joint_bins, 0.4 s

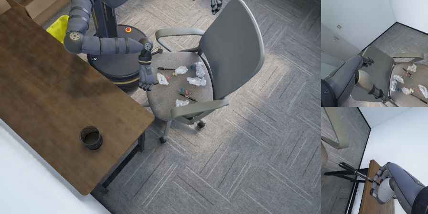R joints 96 55 -106 108 -134 91 -114, 548 -365 804, -16 -44 -88, 94 -33 0, 0, tips 17 36 106, 19 54 108, 6 45 63, -10 42 56, -22 42 51. L joints 101 11 -56 79 58 -110 54, 584 29 1095, 0 0 -100, -100 0 0, 96, tips 15 12 123, 21 -106 124, 4 -106 125, -13 -107 122, -28 -104 102. Torso joints 528. Camera 930 -815 1927, -20 35 -92, 78 63 7

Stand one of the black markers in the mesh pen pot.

152 137 121 103 125 165 85 1 128 128 128 128 128 128 128 128 128 128 128 128 128 128 128 128 128 128 128 128 128 128 255 128 128 128 128 128 128 128 128 128 128 128 128 128 128 128 128
